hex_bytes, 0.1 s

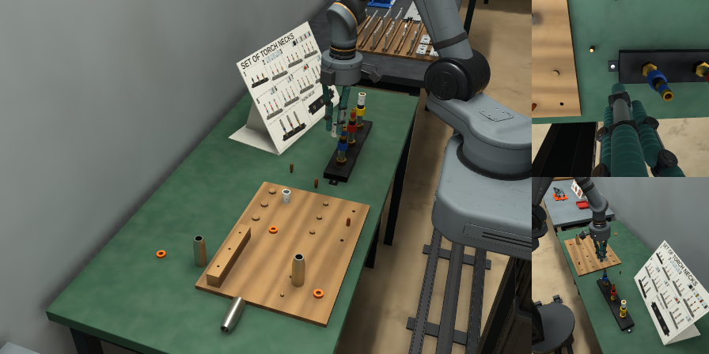R 185 712 1237, 0 100 -1, -37 1 93, 20. Base. Camera 892, 0 58 82, 100 0 0

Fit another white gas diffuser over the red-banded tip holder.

7038F8796800800800FFC800800800
